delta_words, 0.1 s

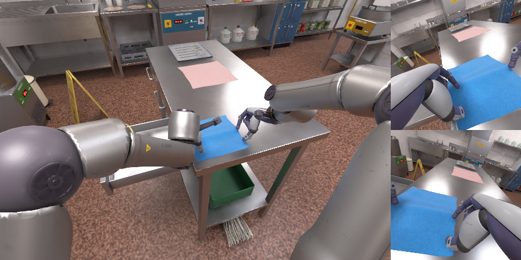R 185 515 530, -32 95 -4, -12 0 99, 23, tips 17 21 137, 25 83 138, 5 37 98, -11 31 88. L 7 517 473, 30 95 9, 38 -4 -92, 22, tips 15 -21 137, 25 -83 138, 6 -36 99, -11 -30 88. Camera 1449, 0 69 73, 100 0 0

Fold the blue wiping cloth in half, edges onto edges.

R right 10 up 6 near 16 ccw 3 open 1t500499500i500500500m500500500r500500500 L right 9 up 6 near 21 ccw 2 open 2t501502500i500500500m500500500r500500500
